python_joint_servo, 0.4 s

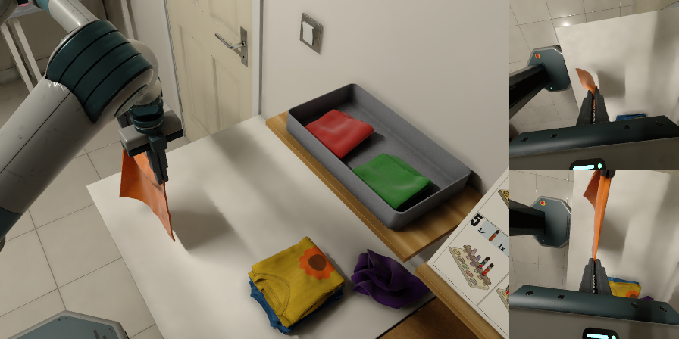R joints 134 11 -137 116 -54 47 -19, 508 -64 317, 0 0 -100, 100 1 0, 3. L joints 109 41 -108 122 102 -68 -12, 505 132 300, 0 -18 -98, 100 0 0, 3. Torso joints 781. Base. Camera 304 -800 1115, 37 58 -73, 84 -54 0
right.servo_j([2.340, 0.194, -2.388, 2.016, -0.949, 0.818, -0.337])
right.gripper.move(0.003)
left.servo_j([1.904, 0.708, -1.878, 2.128, 1.776, -1.190, -0.213])
left.gripper.move(0.003)
torso.move(0.781)
base.move(0.000, 0.000, 0.000)

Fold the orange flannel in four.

right.servo_j([2.340, 0.194, -2.389, 2.016, -0.949, 0.821, -0.339])
right.gripper.move(0.005)
left.servo_j([1.906, 0.707, -1.880, 2.127, 1.776, -1.197, -0.211])
left.gripper.move(0.002)
